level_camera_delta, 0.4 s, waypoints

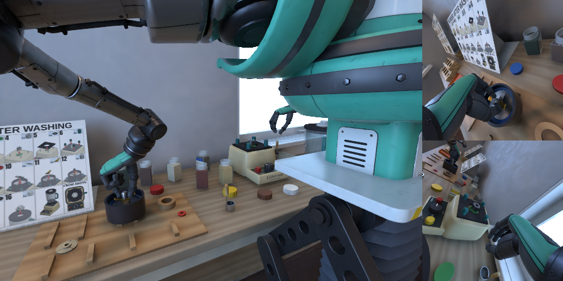R 305 193 942, -26 96 2, -96 -26 6, 10, tips 15 35 124, 21 59 125, 4 60 125, -12 60 122, -27 62 109. L -250 270 519, -1 100 0, 99 1 -10, 9, tips 17 -29 125, 17 -61 126, 7 -45 63, -10 -43 56, -22 -41 51. Base. Camera 343, -1 24 97, 100 3 0

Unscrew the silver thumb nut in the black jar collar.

R500500500500500500501t500500500i500500500m500500500r500500500l500500500 L500500500500501500505t498503500i499493499m500502509r500503507l500502505 B500500500
